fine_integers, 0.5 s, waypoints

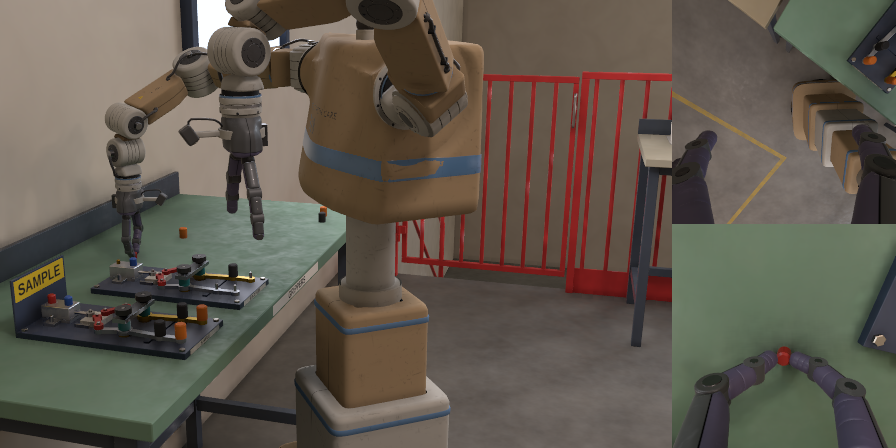R 411 -458 882, -1 0 -100, 44 90 0, 11, tips 0 -14 146, 0 13 147. L 338 314 1153, 0 0 -100, 0 -100 0, 126, tips 0 75 146, 0 -74 147. Base. Camera 628 1453 1472, -34 -90 -27, -93 35 0
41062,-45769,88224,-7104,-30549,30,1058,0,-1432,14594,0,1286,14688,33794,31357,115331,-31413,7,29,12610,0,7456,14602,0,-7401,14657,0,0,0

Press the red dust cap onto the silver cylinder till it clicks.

41380,-45019,90462,-7104,-30550,24,0,0,-917,14410,0,588,14460,33800,31331,115336,-31417,7,31,12610,0,7456,14602,0,-7401,14657,7,12,0
